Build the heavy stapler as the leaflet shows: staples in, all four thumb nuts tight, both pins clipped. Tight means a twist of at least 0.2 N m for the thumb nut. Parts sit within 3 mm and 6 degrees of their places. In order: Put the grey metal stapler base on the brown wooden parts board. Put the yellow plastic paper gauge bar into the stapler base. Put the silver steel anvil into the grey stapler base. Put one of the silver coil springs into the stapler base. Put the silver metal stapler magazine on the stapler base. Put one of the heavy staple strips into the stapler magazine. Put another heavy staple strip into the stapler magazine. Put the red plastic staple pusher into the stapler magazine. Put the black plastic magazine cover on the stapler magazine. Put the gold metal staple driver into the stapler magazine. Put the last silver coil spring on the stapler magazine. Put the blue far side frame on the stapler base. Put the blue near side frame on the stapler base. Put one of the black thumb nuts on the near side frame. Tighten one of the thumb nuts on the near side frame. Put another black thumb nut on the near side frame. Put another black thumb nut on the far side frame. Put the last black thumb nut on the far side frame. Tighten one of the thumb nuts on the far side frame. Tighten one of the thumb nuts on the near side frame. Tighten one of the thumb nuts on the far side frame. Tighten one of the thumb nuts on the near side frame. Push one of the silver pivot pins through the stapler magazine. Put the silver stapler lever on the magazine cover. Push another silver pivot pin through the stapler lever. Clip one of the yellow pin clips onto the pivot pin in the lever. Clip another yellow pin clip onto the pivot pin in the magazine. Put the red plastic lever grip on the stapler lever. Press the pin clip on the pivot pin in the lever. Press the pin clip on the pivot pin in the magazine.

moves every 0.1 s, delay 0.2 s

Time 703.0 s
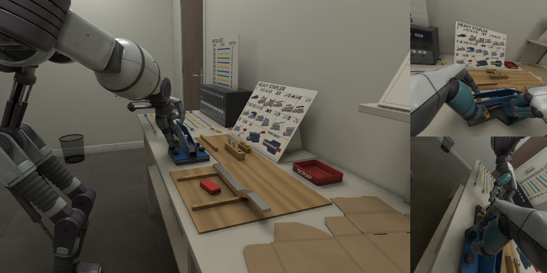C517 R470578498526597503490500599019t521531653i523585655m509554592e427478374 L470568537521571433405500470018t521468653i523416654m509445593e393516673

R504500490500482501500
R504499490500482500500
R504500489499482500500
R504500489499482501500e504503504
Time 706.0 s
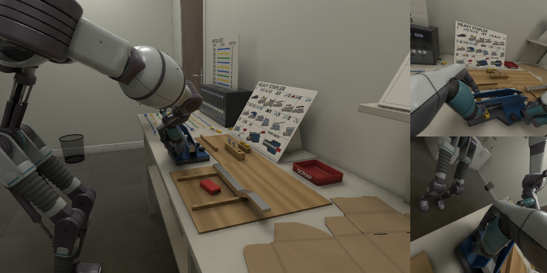C517 R474584486518597519429500570019t521531653i523585655m509554592e431483377 L470568537521571433405500470018t521468653i523416654m509445593e393516673

hold
Rt500503500i500497500
Rt500504500i500495500
hold
Rt501504500i501495500
Rt501499500i501495500
Ri501495500
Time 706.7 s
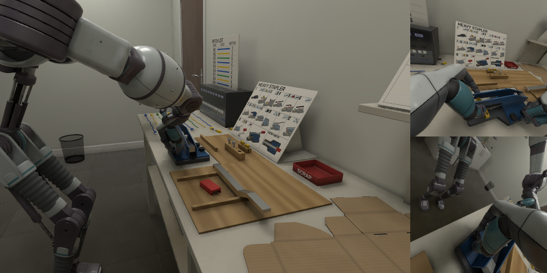C517 R474583486518597519429500570015t521533653i523582655m509554592e431483377 L470568537521571433405500470018t521468653i523416654m509445593e393516673

Rt500499500i500494500
Ri501493500
Ri501493500
Ri501491499
Ri501490499
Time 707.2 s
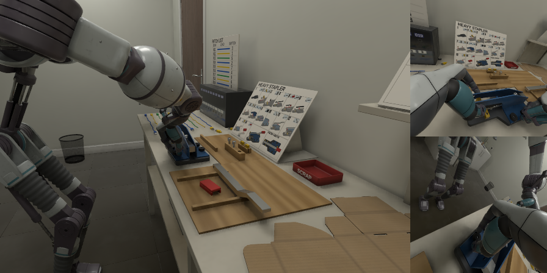C517 R474583486518597519429499570014t521532653i523578656m509554592e431483377 L469568537521571433405500470018t521468653i523416654m509445593e393516673

Rt500506499i501491497
Rt502521495i504478492m500500498
Rt503534489i506466485m500499496
Rt504538486i507462481
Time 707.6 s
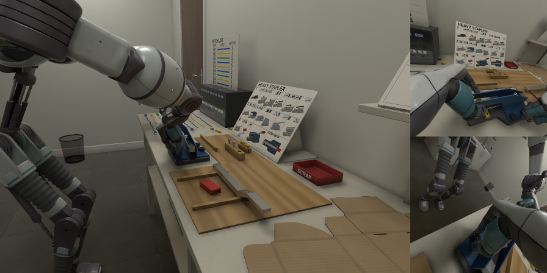C517 R474583487517597519429499570012t521532653i524575657m509555592e431483377 L469568537521571433405500470018t521468653i523416654m509445593e393516673

Rt504538486i507461481m500500496
Rm500500496
R502502500499501499500m500500496
R502501500499503499500m500500496
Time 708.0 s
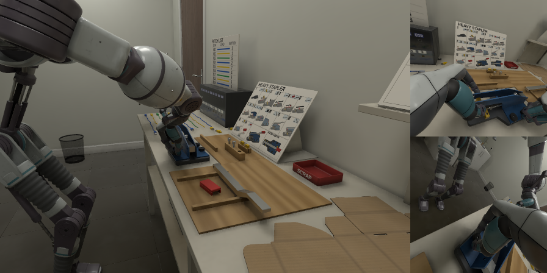C517 R474583486517597519429499570008t522535653i525573656m509554588e431483377 L470568537521571433405500470018t521468653i523416654m509445593e393516673

R502501500500506499500
R502501501500509499500m500500496
R503501501500511499500
R503501501500512499500e495496496
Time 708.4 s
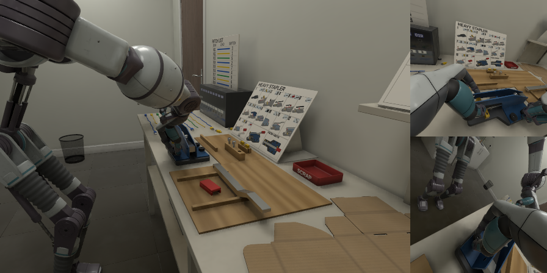C517 R474583486518597518432499573008t521535653i525572655m509554583e430483376 L469568537521571433405500470018t521468653i523416654m509445593e393516673

R503501501500512499500t506538486i507461481m500501498
R504501502500512499500
R504502502500512499500
R505502502500512499500
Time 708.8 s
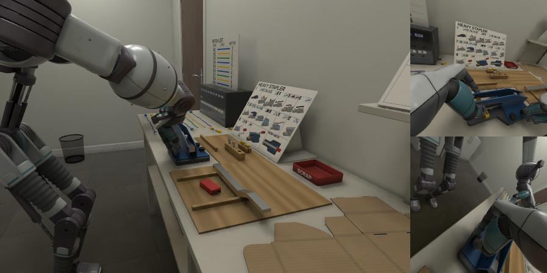C517 R473583486521597515444500583002t518538652i526567654m509554580e427481374 L469568537521571433405500470018t521468653i523416654m509445593e393516673

R506502501500512500500t510536486i506467483m500501499
R506501501501512500500
R506501501501512499500e497494498
R506501501500512499500
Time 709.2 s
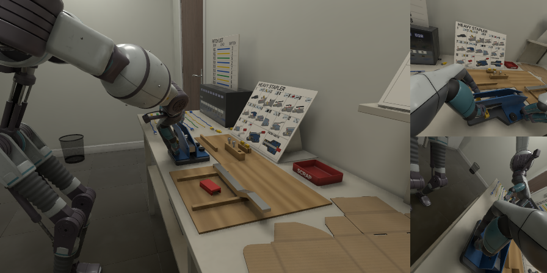C517 R473583486523597511458500591002t515538652i526565654m509555579e425481372 L469568537521571433405500470018t521468653i523415654m509445593e393516673

R506501502500512499500
R506502502501512499500t510526490
R506502502501512499500e496502497
R507502502501512499500e495507496
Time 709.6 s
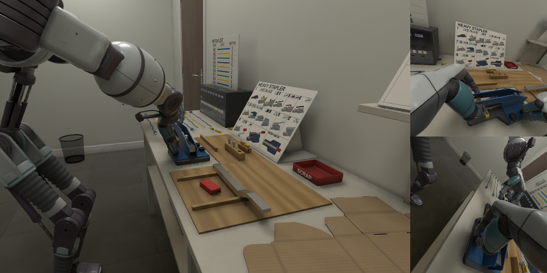C517 R473583486524597506473500596000t514547649i526565654m509556578e424478371 L469568537521571433405500470018t521468653i523415654m509445593e393516673

R507502502501512499500
R508502501501511499500
R508502501501509500500
R508502501501506500500
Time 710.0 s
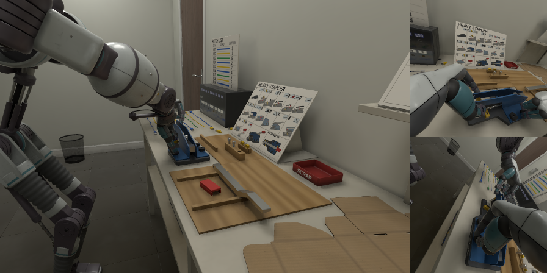C517 R473583487525597502489500599000t514547649i526565654m509556578e422479369 L469568537521571433405500470018t521468653i523415654m509445593e393517673

R507502500501504499500
hold
hold
hold
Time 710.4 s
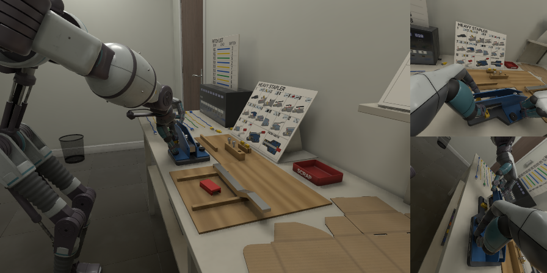C517 R473583487525597500498500600000t514547649i526565654m509556578e421480369 L469568537521571433405500470018t521468653i523415654m509445593e393517673

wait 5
Rt511523491i504471484m500500501
Rt509510497i501486492m500499505
Rt508493502i498509499m500501508
Rt507484504i496520501m500499511
Rt508480505i496521501m499500508
